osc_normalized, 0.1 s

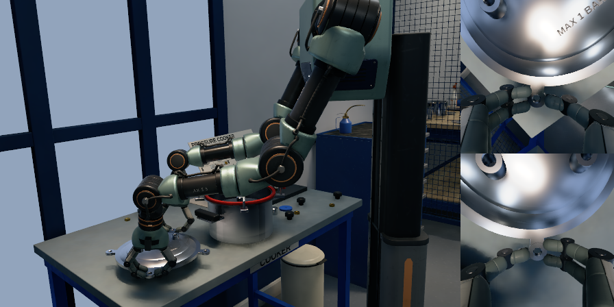R 546 -134 47, 12 15 -98, 99 -8 11, 17, tips 0 -18 130, 12 16 132, -12 15 132. L 545 144 46, 12 -15 -98, -99 -10 -11, 17, tips 0 18 129, 12 -16 132, -12 -17 132. Base. Camera 249 1088 556, 8 -98 -20, -100 -7 -4

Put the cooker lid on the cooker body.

[0.053, 0.020, 0.026, 0.000, 0.010, 0.019, 0.98, 0.000, 0.000, 0.000, 0.000, 0.000, 0.000, 0.000, 0.000, 0.000, 0.034, 0.018, 0.031, -0.001, 0.011, 0.021, 0.97, 0.000, 0.000, 0.000, 0.000, 0.000, 0.000, 0.000, 0.000, 0.000, 0.000, 0.000, 0.000]
